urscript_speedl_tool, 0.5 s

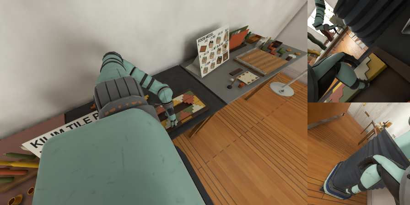R 308 571 -190, 0 100 0, -98 0 -20, 65, tips 13 1 105, 18 78 105, 3 78 105. L 69 602 265, -1 100 -2, -48 1 88, 47, tips 13 -9 104, 18 -68 105, 3 -68 105. Base. Head 66 54. Camera 636, -4 82 57, 100 5 0

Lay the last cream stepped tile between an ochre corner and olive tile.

speedl(in_tool([0.000, 0.000, 0.000, 0.00, 0.00, 0.00]), a=5) # right
rq_move(51) # right
set_thumb([0.000, 0.000, 0.000]) # right
set_index([0.000, 0.000, 0.000]) # right
set_middle([0.000, 0.000, 0.000]) # right
speedl(in_tool([0.001, 0.000, -0.013, 0.00, 0.00, 0.00]), a=5) # left
rq_move(85) # left
set_thumb([-0.003, 0.059, 0.010]) # left
set_index([0.002, -0.042, 0.006]) # left
set_middle([-0.002, -0.025, 0.004]) # left
set_base([0.000, 0.000, 0.000])
set_head([0.00, 0.00])
